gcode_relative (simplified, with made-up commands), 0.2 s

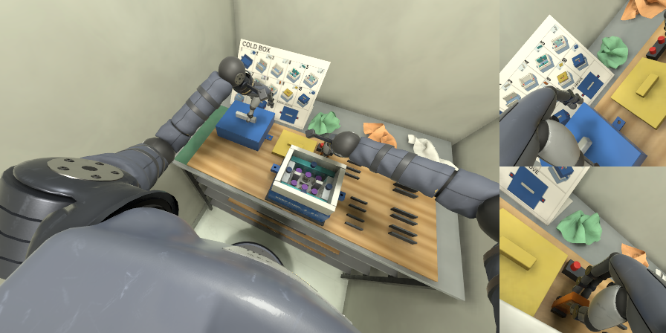R 604 -56 89, 0 0 -100, 100 1 0, 11, tips 15 32 125, 24 58 125, 7 59 125, -10 40 66, -22 39 60. L 589 232 202, 0 0 -100, -94 33 0, 96, tips 15 12 123, 24 -106 124, 6 -106 125, -10 -40 66, -21 -39 60. Base. Camera 109 30 684, 44 23 -87, 45 -89 0

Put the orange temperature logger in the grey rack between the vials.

T1 G91 G1 X-0.8 Y-0.3 Z11.1 A0.0 B0.0 C0.0 S0.0
T1 M100 (thumb) 1.3 13.3 -4.2
T1 M100 (index) -1.0 -5.6 -0.9
T1 M100 (middle) -1.1 -5.5 -2.2
T1 M100 (ring) 0.0 -0.4 -2.8
T1 M100 (little) 0.3 0.0 -2.8
